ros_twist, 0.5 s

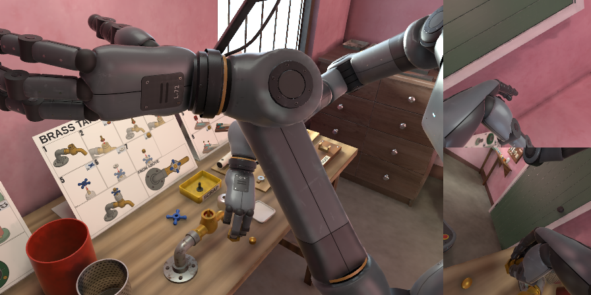R 471 -49 103, 15 6 -99, -13 99 4, 11, tips 17 33 123, 25 58 124, 6 63 124, -13 41 58. L 621 245 624, 93 -33 17, -33 -94 -2, 96, tips 17 13 122, 29 -106 123, 6 -107 125, -18 -107 121. Base. Camera 408 544 721, 14 -82 -55, -98 -17 0

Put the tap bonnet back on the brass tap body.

right_twist: {linear: {x: 0.021, y: -0.010, z: 0.069}, angular: {x: -0.09, y: -0.12, z: 0.66}}
right_gripper: {position: 0.000}
right_thumb: {thumb_x: 0.000, thumb_y: 0.000, thumb_z: 0.000}
right_index: {index_x: 0.000, index_y: 0.000, index_z: 0.000}
right_middle: {middle_x: 0.000, middle_y: 0.000, middle_z: 0.000}
right_ring: {ring_x: 0.000, ring_y: 0.002, ring_z: -0.001}
left_twist: {linear: {x: 0.000, y: 0.000, z: 0.000}, angular: {x: 0.00, y: 0.00, z: 0.00}}
left_gripper: {position: 0.096}
left_thumb: {thumb_x: 0.000, thumb_y: 0.000, thumb_z: 0.000}
left_index: {index_x: 0.000, index_y: 0.000, index_z: 0.000}
left_middle: {middle_x: 0.000, middle_y: 0.000, middle_z: 0.000}
left_ring: {ring_x: 0.000, ring_y: 0.000, ring_z: 0.000}
cmd_vel: {linear: {x: 0.000, y: 0.000}, angular: {z: 0.000}}
